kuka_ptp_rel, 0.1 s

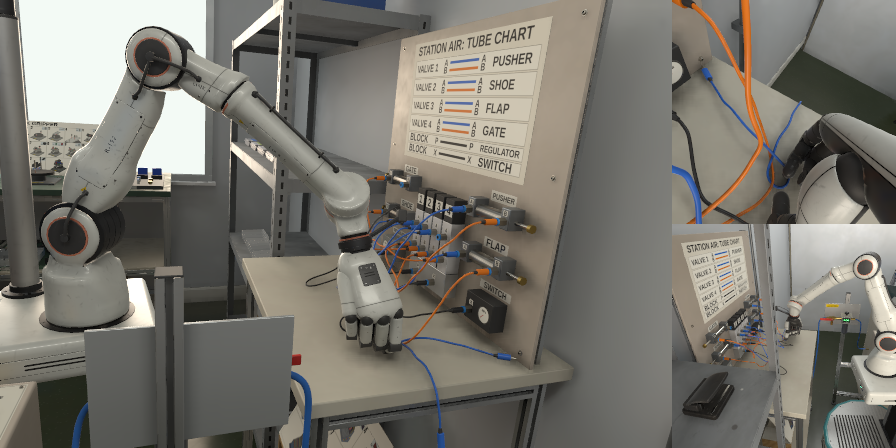R joints 27 19 109 -35 44 81, 573 -286 868, 24 28 -93, -11 -94 -32, 9, tips 24 44 155, 25 88 156, 9 62 105, -14 57 94, -30 55 85. Torso joints 463. Base. Camera 74 -988 1311, 46 85 -24, 88 -46 8

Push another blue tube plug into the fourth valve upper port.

GRIP(9.7)
